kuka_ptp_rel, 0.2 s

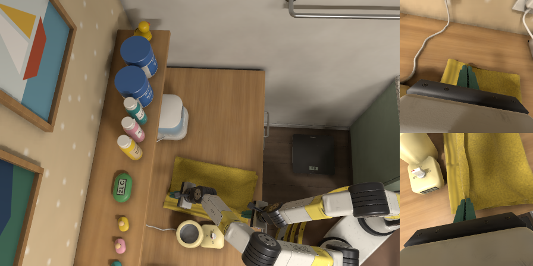R joints -60 37 -8 114 -38 12 51, 458 297 930, 37 30 -88, 62 -78 -1, 2. L joints 41 43 28 91 -90 31 84, 742 488 929, 50 39 -77, 62 -79 0, 2. Camera 387 450 2526, 30 -15 -94, -64 -76 -8

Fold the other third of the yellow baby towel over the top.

R: PTP_REL {A1 -0.80, A2 0.58, A3 -0.75, A4 0.10, A5 -0.08, A6 -0.68, A7 0.57}
R: GRIP(0.0)
L: PTP_REL {A1 0.11, A2 0.12, A3 -0.25, A4 0.37, A5 -0.91, A6 -0.33, A7 0.89}
L: GRIP(0.0)
